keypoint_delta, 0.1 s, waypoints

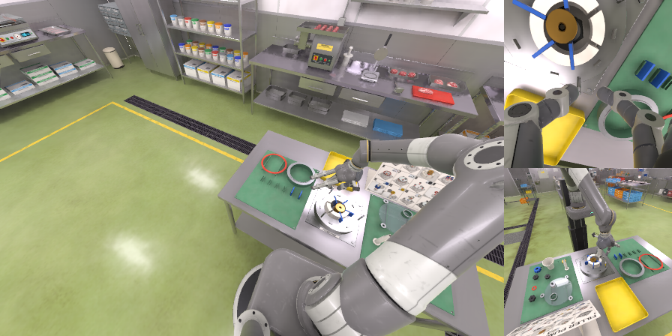R 437 761 453, -8 100 1, -99 -8 10, 24, tips 0 -25 176, 30 124 157, 0 22 178, -30 125 157. Base. Camera 911, 0 80 60, 100 0 0

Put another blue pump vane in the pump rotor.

R419488502494500496506501510t500501501i500499501m500500500r500501500 B500500500
